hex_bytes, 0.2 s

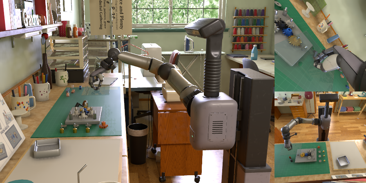R -220 376 1654, -1 100 3, -100 0 -7, 7, tips 13 29 104, 19 48 105, 5 49 105, -8 35 47. Base. Camera 496, 0 23 97, 100 0 0

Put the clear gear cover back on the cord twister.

A228B57F87F87E8802FFF800800800800800800800800800800800800800800800
